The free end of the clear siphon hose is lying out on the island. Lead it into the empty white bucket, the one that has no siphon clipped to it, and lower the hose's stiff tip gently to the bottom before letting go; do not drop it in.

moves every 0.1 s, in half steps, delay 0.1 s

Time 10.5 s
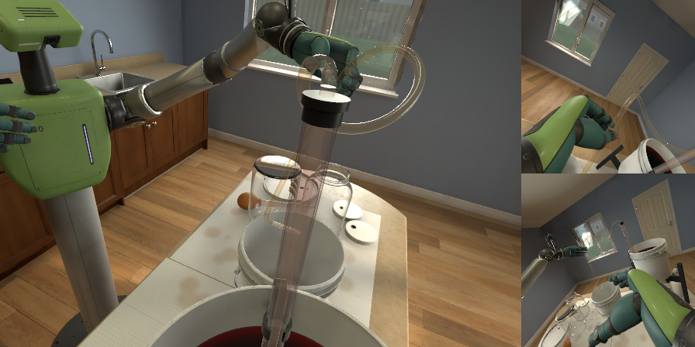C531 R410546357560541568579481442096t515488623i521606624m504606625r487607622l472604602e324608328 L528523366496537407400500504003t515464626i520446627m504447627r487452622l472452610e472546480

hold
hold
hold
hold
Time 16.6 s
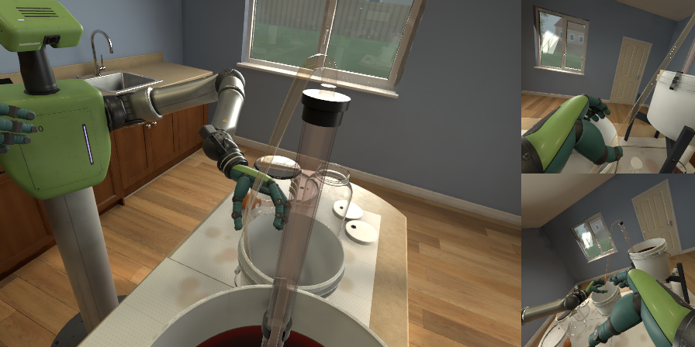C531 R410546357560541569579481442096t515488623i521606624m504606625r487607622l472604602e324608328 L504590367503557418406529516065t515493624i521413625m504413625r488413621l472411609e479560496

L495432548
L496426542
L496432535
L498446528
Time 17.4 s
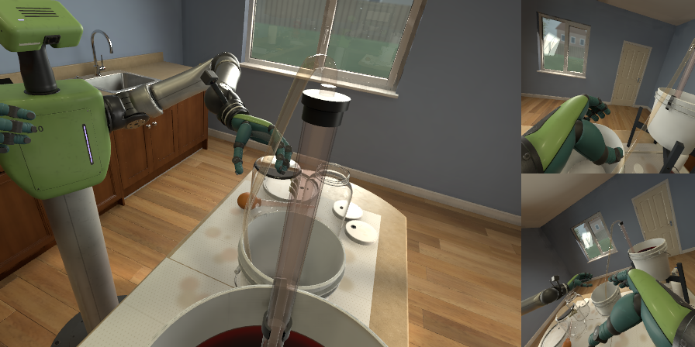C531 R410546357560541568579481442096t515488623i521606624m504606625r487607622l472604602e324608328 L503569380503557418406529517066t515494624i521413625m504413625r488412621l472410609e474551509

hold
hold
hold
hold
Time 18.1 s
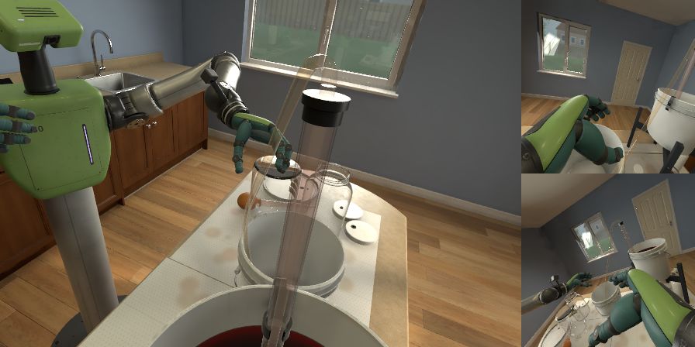C531 R410546357560541568579481442096t515488623i521606624m504606625r487607622l472604602e324608328 L503569380503557418406529517066t515494624i521413625m504413625r488412621l472410609e474551509

done
